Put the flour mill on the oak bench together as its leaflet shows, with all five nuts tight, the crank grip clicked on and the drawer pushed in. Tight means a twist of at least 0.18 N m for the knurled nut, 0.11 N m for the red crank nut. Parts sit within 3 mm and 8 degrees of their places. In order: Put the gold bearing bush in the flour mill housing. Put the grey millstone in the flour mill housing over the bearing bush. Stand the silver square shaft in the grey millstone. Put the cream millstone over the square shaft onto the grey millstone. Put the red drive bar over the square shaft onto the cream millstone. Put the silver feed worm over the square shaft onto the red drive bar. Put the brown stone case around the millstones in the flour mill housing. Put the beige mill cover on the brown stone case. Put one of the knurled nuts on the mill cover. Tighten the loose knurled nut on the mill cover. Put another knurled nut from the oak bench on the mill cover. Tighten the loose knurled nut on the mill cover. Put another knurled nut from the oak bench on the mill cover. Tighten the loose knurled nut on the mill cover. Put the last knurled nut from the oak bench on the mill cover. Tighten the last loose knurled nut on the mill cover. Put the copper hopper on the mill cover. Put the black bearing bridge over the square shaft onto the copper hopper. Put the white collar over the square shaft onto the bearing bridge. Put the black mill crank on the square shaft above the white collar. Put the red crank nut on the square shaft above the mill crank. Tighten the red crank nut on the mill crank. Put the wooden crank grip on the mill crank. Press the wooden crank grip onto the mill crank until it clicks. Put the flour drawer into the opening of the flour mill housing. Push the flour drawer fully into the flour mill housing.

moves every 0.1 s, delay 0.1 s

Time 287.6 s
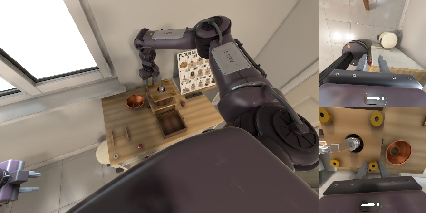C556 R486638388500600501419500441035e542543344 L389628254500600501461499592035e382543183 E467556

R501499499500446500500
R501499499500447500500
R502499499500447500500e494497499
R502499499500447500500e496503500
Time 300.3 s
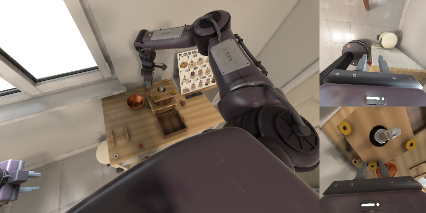C556 R486638388500600500500500400035e541541344 L389628254500600501461499592035e382544183 E467556

R502500499500446500500e495499499
R501499499500446500500e498504500
R502499499500447500500
R502499499500447500500e496502500
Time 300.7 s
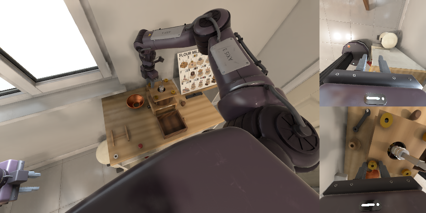C556 R486638388500600500574500433035e540540344 L389628254500600501461499592035e382544183 E467556

R501499499500446500500
R502500499500446500500e497503500
R501499499500446501500
R502500499500446500500e496503500
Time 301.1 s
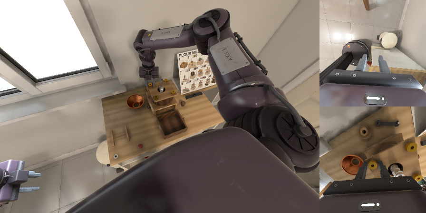C556 R486638388500600500600500509035e540540344 L389628254500600501461499592035e382543183 E467556

R501499499500446500500
R502500499500447500500e496502500
R501499499500447500500e497503500
R502500499500446500500e497503500
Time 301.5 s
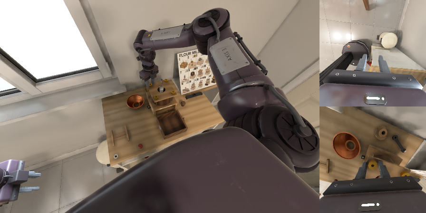C556 R486638388501600500560500580035e540539344 L389628254500600501461499592035e382543183 E467556

R501499499500446500500
R501499499500446500500e496502500
R501499499500446500500
R502500499500447500500e497502500
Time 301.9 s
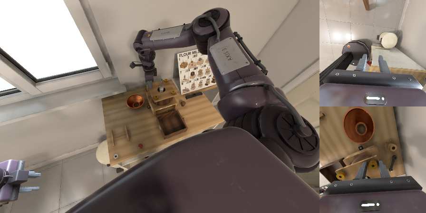C556 R486638388501600501481500598035e540539344 L389628254500600501461499592035e382544183 E467556

R501499499500446500500
R502499500500449500476
R501499499500466500500
R501500499500484500500
